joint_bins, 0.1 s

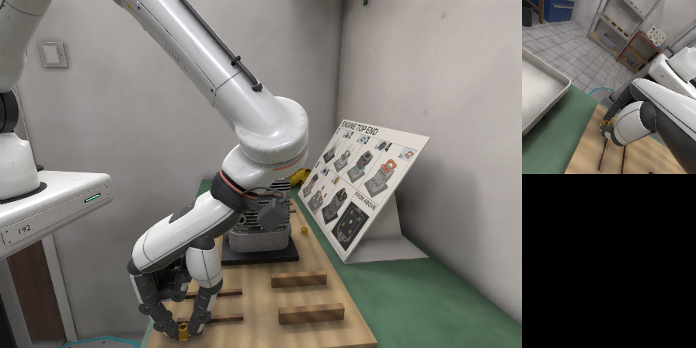R joints 7 43 93 -41 93 137, 516 -124 835, 0 0 -100, -96 -26 0, 0, tips 21 49 176, 23 79 178, 9 61 101, -14 57 90, -30 56 81. Torso joints 548. Base. Camera 686 -410 1144, -18 94 -28, 98 18 -1

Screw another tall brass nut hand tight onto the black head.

128 126 129 127 130 127 0 128 128 128 128 128 128 128 128 127 128 128 127 128 128 127 128 128 128 128
